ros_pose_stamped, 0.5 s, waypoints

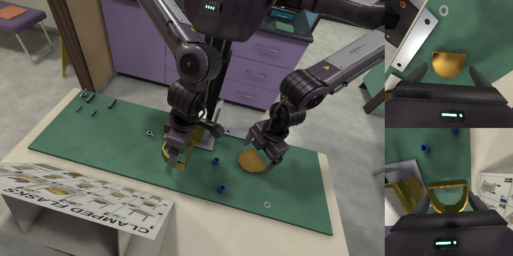R 557 -7 966, 0 0 -100, 100 -8 0, 89. L 468 239 917, 0 0 -100, 79 61 0, 105. Base. Camera 873 47 1466, -63 -6 -77, -24 96 12
right_pose: {position: {x: 0.5571, y: -0.0069, z: 0.9662}, orientation: {x: 0.735, y: 0.678, z: -0.001, w: 0.001}}
right_gripper: {position: 0.0890}
left_pose: {position: {x: 0.4677, y: 0.2388, z: 0.9167}, orientation: {x: -0.442, y: -0.897, z: 0.000, w: 0.001}}
left_gripper: {position: 0.1047}
base: {forward: 0.0000, left: 0.0000, turn_left: 0.000}

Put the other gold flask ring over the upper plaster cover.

right_pose: {position: {x: 0.5195, y: -0.0043, z: 1.0587}, orientation: {x: 0.903, y: 0.429, z: -0.001, w: 0.002}}
right_gripper: {position: 0.0744}
left_pose: {position: {x: 0.4676, y: 0.2388, z: 0.9167}, orientation: {x: -0.442, y: -0.897, z: -0.001, w: 0.001}}
base: {forward: -0.0002, left: 0.0001, turn_left: 0.000}
